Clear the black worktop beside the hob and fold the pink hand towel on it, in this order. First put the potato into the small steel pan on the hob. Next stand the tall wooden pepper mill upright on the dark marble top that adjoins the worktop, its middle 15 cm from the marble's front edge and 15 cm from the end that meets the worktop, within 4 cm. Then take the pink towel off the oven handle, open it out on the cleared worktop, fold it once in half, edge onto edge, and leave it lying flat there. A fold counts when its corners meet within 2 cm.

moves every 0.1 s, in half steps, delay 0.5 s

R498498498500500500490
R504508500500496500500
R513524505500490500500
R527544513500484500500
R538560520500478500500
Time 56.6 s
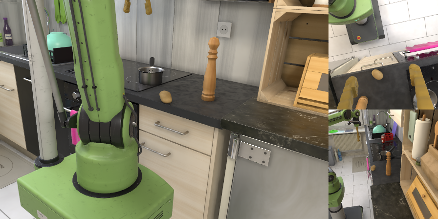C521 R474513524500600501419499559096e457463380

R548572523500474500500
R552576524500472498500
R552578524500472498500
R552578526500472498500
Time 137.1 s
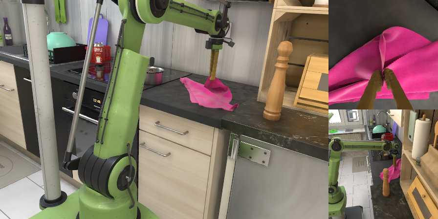C521 R560581574500600500511500401001e482501451

R537476526500564500500
R553496532500562500500
R562510537500562498500
R568522538502560498500
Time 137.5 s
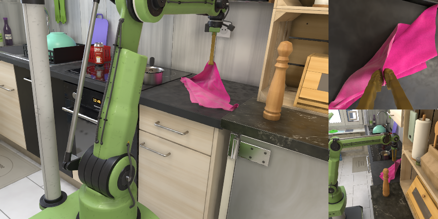C521 R559564575500600500470500404001e482501452

R568528538502556498500
R566534537504550498500
R562540539504546498500
R561540533504542498500
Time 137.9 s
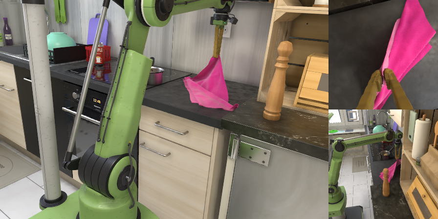C521 R568560581499600500431499427001e490506462

R557544532504538496500
R553544530506532497500
R551546530506530497500
R551546528506530499500
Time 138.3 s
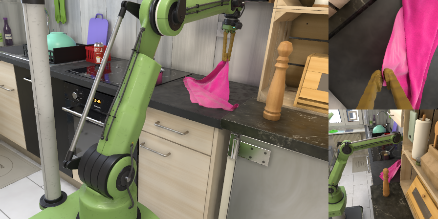C521 R582567590500600501409500459001e499513472

R549546527504528498500
R549544527506528497500
R549546529506528497500
R549544527506528497500
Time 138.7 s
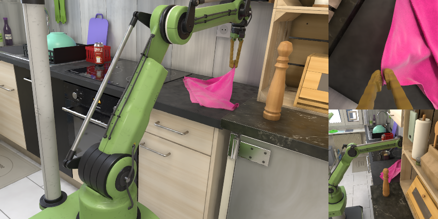C521 R594577597501600504401502485001e507520479

R551546528506528499500
R549544527506530499500
R549544527504528498500
R540536522504522496500
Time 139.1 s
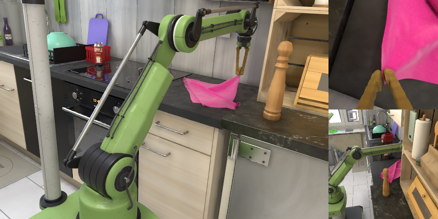C521 R604587604504600508400503506001e514527485

R529526515504516496500
R511510507
hold
R498496498500502500500
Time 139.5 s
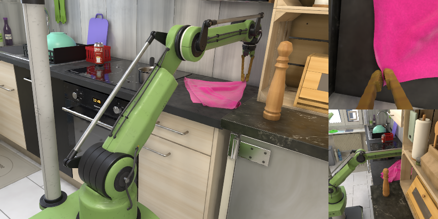C521 R615597610506599510404503527001e521537491

hold
R500498500500500500500
hold
hold
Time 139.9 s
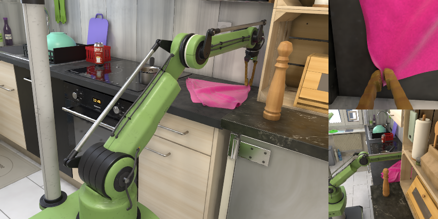C521 R620603613508599511407504536001e523540493

R498496498
hold
hold
hold
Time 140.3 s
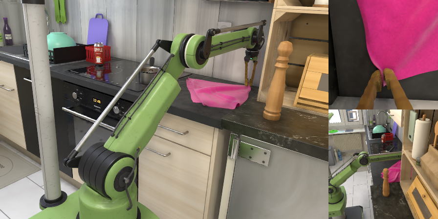C521 R620603613508599511407504536001e523540493

hold
hold
hold
hold
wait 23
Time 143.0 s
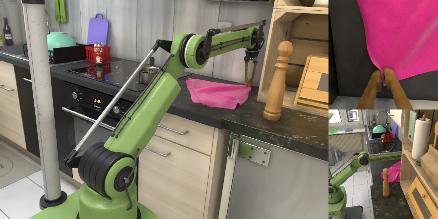C521 R620603613508599511407504536001e523540493

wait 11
R502500496500500500530
R507500493
R507484493
R502460496
R494434495500502500500
R485420488500506500500
R463430474500514502500
R442452462500522504500
R428466454498528504500
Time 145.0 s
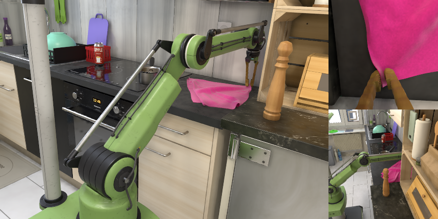C521 R621601612508599511407504536011e524541493

R421470447498534504500
R414472442497536506500
R410472438495538506500
R408474442495538508500
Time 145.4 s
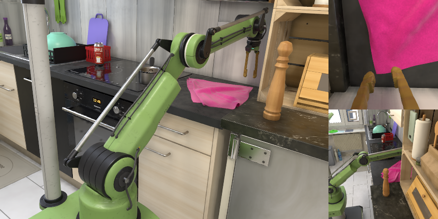C521 R616587609508599510410503543032e519533489

R406474440495538508500
R408472438497538508500
R406474438497538506500
R406476436495538506500
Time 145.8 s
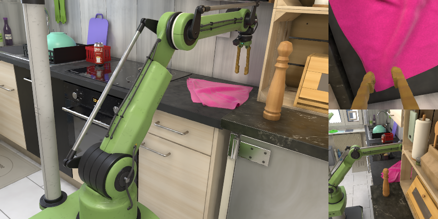C521 R600582597507599507423501563032e505517476

R409484434495538508500
R413494432497538506500
R413502426497538506500
R416512425498536504500
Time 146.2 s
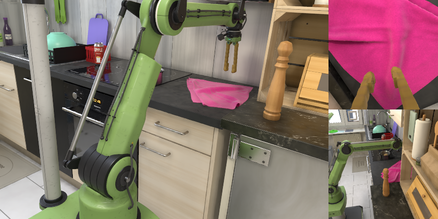C521 R581577585504600504443499582032e491506461

R424524423500536504500
R426528424500534502500
R435530427498530502500
R444526440498526502500
